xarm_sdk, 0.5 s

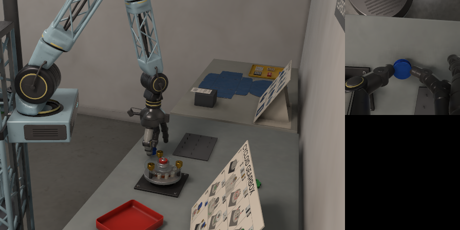R 471 40 47, 0 0 -100, 38 92 0, 29, tips 0 -27 175, 30 98 175, 0 24 177, -30 98 175. Camera 333 -1448 792, 13 92 -37, 99 -12 5
arm.set_servo_cartesian([470.5, 40.1, 46.7, 179.9, -0.2, 157.4])
arm.set_gripper_position(160)
arm.move_thumb(0.0, -27.5, 174.8)
arm.move_index(30.3, 98.1, 175.4)
arm.move_middle(0.0, 24.4, 177.4)
arm.move_ring(-30.3, 98.1, 175.4)

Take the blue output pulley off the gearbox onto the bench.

arm.set_servo_cartesian([470.8, 39.9, 24.3, 179.9, -0.1, 157.4])
arm.set_gripper_position(78)
arm.move_thumb(0.0, 4.1, 160.4)
arm.move_index(30.3, 98.0, 175.5)
arm.move_middle(0.0, -24.1, 149.6)
arm.move_ring(-30.3, 98.0, 175.5)
